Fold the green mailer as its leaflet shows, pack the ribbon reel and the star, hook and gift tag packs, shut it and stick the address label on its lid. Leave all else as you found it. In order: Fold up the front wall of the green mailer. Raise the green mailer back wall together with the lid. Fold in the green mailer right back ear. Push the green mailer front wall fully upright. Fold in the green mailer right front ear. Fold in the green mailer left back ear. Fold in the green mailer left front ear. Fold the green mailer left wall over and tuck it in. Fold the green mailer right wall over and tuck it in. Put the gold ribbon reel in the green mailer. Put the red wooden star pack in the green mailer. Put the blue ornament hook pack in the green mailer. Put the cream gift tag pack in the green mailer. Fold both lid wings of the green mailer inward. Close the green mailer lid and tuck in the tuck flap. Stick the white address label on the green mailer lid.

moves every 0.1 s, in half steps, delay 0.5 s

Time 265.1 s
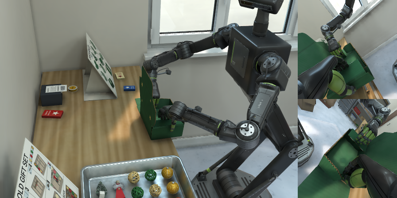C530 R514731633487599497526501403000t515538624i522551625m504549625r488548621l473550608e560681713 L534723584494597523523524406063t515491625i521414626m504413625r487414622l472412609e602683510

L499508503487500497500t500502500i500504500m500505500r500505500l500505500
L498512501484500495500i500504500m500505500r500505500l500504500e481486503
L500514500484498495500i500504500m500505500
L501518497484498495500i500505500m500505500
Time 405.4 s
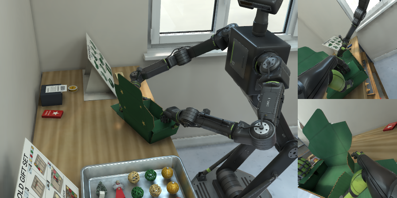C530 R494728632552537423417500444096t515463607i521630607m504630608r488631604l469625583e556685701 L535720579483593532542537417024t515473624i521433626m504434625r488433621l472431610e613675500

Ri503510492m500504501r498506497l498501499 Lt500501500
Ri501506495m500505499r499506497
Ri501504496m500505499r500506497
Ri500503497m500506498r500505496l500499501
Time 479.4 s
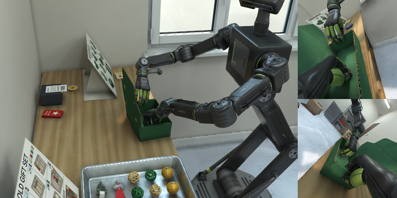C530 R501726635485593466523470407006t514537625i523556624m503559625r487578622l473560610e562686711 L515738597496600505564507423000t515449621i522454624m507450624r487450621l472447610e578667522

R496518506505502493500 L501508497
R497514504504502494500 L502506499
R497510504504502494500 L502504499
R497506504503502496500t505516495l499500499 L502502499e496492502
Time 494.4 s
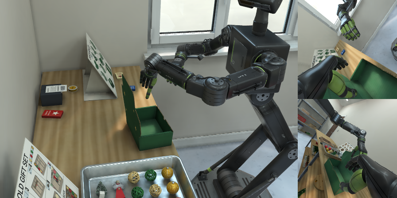C530 R541694636479582447470443424046t515516625i521577625m504577625r487578622l473580609e601686739 L507686597480598501495500400079t515500624i521407625m504406625r488406622l473405607e569644524

L507500474500494500500 B500500487
L507498474500494500500 B500500486
L506498472500494500500 B500500485
L508498471500494500500 B500500484
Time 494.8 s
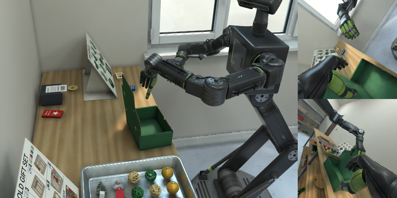C530 R542694640478582447468443425046t515516625i521577625m504577625r487578622l473580609e604687740 L507686597479598501494500400079t515500624i521407625m504406625r488406622l473405607e568644523

L510498470500494500500 B500500483
L509498469500494500500 B500500483
L508498467500494500500 B500500483
L508498467500492500500 B500500482
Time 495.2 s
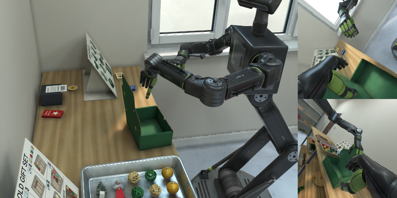C530 R542694644475582448464443426046t515516625i521577625m504577625r487578622l473580609e609686741 L507686597479598501495500400079t515500624i521407625m504406625r488406622l473405607e567644522

L511498468500492500500 B500500481
L510498466500492500500e518494478 B500500481
L510498466500492500500 B500500481
L509498464500492500500 B500500480
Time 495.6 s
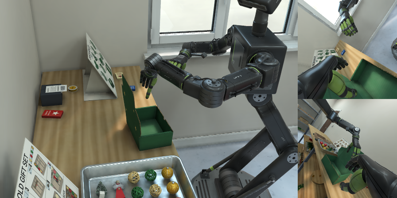C530 R543694648473582450461443428046t515516625i521577625m504577625r487578622l473580609e615686742 L507686597479598501494500400079t515500624i521407625m504406625r488406622l473405607e566644520

L510500462500492500500 B500500479
L510498462500492500500 B500500479
L512498462500492500500 B500500479
L512498461500492500500 B500500478
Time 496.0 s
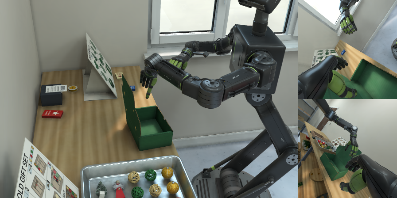C530 R545694654470582451457443430046t515516625i521577625m504577625r487578622l473580609e622686743 L507686597479598501495500400079t515500624i521407625m504406625r488406622l473405607e564644519

L509498460500492500500 B500500478
L509498460499492498500 B500500478
L512498461499492498500 B500500477
L512498458500490500500 B500500476
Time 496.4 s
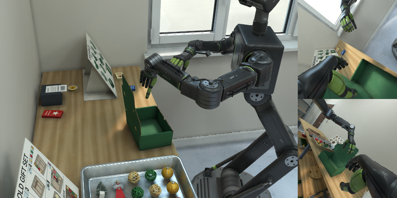C530 R547694659467582453452443433046t515516625i521577625m504577625r487578622l473580609e630686744 L507686597479598501494500400079t515500624i521407625m504406625r488406622l473405607e563644517

L511496459500490500500e529492470 B500500476
L510496457500490500500 B500500476
L511498459500492500500 B500500476
L512498456500490500500 B500500476
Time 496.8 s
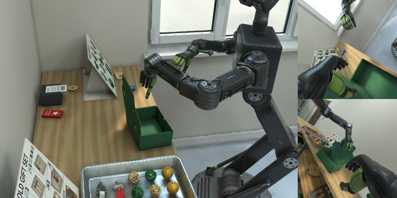C530 R550694665464582456448443436046t515516625i521577625m504577625r487578622l473580609e638686744 L507686597480598501494500400079t515500624i521407625m504406625r488406622l473405607e561644516

L512498456500490500500 B500500476
L512498456500490500500 B500500475
L512500456500490500500 B500500475
L512498456500490500500 B500500475
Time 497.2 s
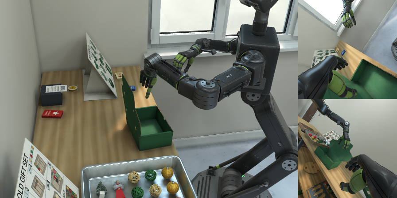C530 R553694672461582458444443441046t515516625i521577625m504577625r487578622l473580609e647686744 L507686598479598501494500400079t515500624i521407625m504406625r488406622l473405607e560643515

L512498456500490500500 B500500475
L512498456500490500500 B500500475
L513498455500490500500 B500500474
L512498456500490500500 B500500474
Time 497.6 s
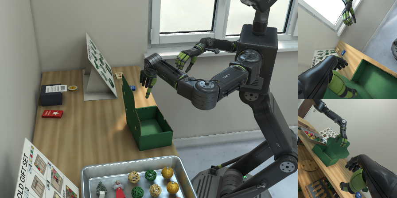C530 R557694678458582462439443445046t515516625i521577625m504577625r487578622l473580609e655686743 L507686598479598502494500400079t515500624i521407625m504406625r488406622l473405607e559643515

L512498456498492501500 B500500474
L511498454497490499500 B500500475
L512498453499490498500 B500500475
L513498455500490500500 B500500475
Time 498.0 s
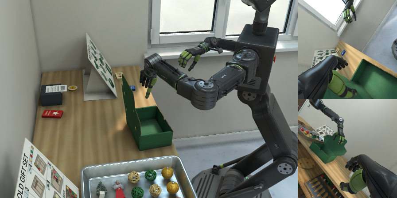C530 R562694684455582465435443450046t515516625i521577625m504577625r487578622l473580609e665686741 L507686598479598502494500400079t515500624i521407625m504406625r488406622l473405607e558643514

L512496456500490500500 B500500475
L512496456500490500500 B500500475
L510498457500490500500 B500500475
L510498457500490500500 B500500475
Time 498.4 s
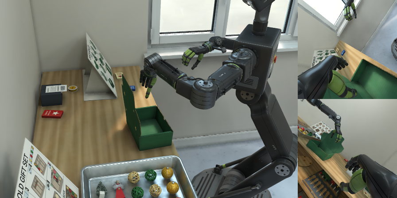C530 R567694689452582469431443455046t515516625i521577625m504577625r487578622l473580609e674686739 L507686598479598501494500400079t515500624i521407625m504406625r488406622l473405607e557642514

L512498456500492500500 B500500475
L512498456500492500500 B500500475
L511500459500490500500e538504477 B500500476
L511498459500490500500 B500500476
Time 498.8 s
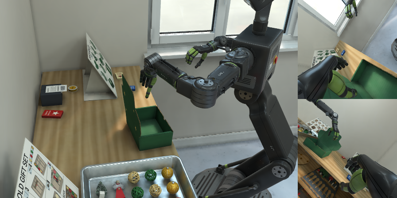C530 R572694695450582472428443460046t515516625i521577625m504577625r487578622l473580609e682686736 L507686598479598501494500400079t515500624i521407625m504406625r488406622l473405607e558641514

L511498459500490500500 B500500476
L511498459499492498500 B500500477
L510498462499492498500 B500500477
L510498462498490501500 B500500478
